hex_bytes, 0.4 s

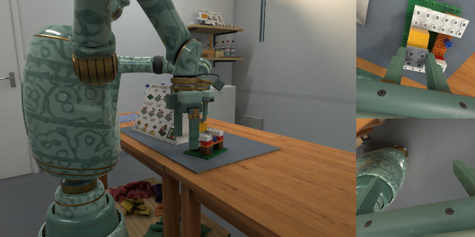R 16 181 642, 0 100 0, 29 0 -96, 110. L 95 228 1126, -1 100 0, 77 0 -64, 31. Base. Camera 386, 0 20 98, 100 1 0

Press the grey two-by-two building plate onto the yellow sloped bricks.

80080080080080080000080580584C800800800CE3800800800
